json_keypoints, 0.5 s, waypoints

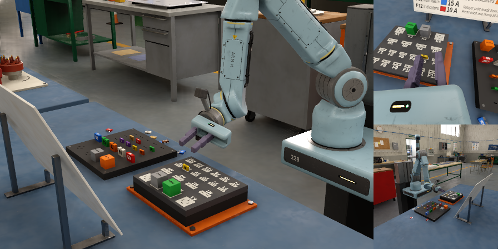R 574 -65 99, 95 21 -24, 27 -93 23, 26. Base. Camera 1204 792 537, -56 -75 -35, -80 60 -2
{"arm": {"points": [460.9, -90.1, 128.0, 568.3, -43.3, 93.4, 580.6, -86.3, 104.1]}, "base": [0.0, 0.0, 0.000]}

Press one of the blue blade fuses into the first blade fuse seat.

{"arm": {"points": [462.2, -150.9, 168.9, 535.2, -90.9, 91.6, 565.0, -119.1, 111.2]}, "base": [0.0, 0.2, 0.000]}
